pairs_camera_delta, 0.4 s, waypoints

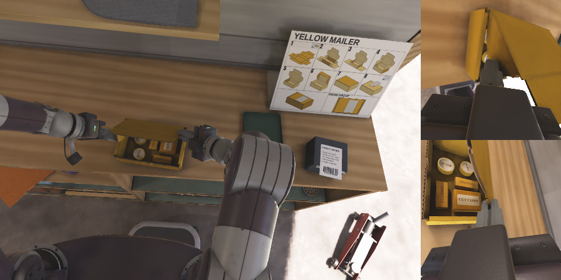R -88 -19 766, -72 -29 63, 11 -95 -30, 3. L -304 -11 760, 43 17 88, 90 -5 -43, 0. Base. Camera 844, 8 -37 -93

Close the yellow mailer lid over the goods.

R: position x=+0 y=+19 z=+11 rotation rx=+13.6 ry=+1.7 rz=+0.7 grip=-3 | L: position x=-1 y=+15 z=+16 rotation rx=+0.0 ry=-0.1 rz=+0.0 | base forward=+0 left=+0 turn_left=+0.0
